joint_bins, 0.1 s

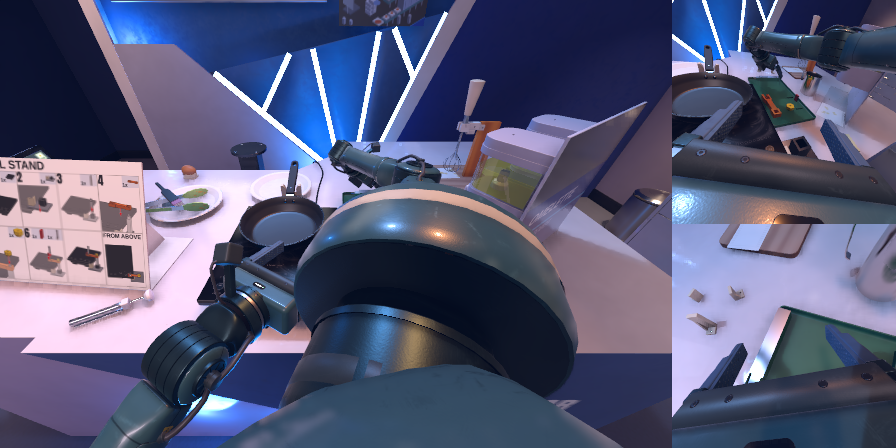R joints 8 76 -6 51 -146 85 94, 216 -839 68, -43 -55 -71, -80 60 2, 110. L joints 46 -11 -78 101 -133 34 0, 219 -332 189, -13 -97 -19, -99 13 0, 110. Torso joints 335. Base. Head -68 38. Camera 62 -80 496, 30 -73 -62, -93 -37 0

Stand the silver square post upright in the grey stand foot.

133 126 125 125 125 127 127 254 128 128 128 128 128 128 128 255 128 128 128 128 128 128
